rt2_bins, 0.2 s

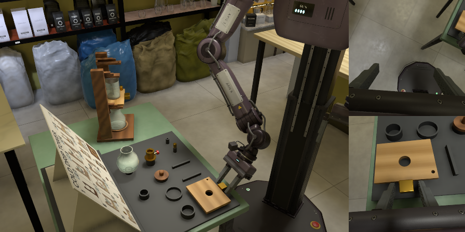R 411 -88 26, 60 -24 -77, -37 -93 0, 45. L 255 200 255, 34 -1 -94, 0 -100 1, 110. Base. Camera 1144 289 866, -64 -53 -56, -63 77 0

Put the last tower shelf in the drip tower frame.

0 128 128 127 128 128 128 243 128 128 128 128 128 128 0 128 128 128
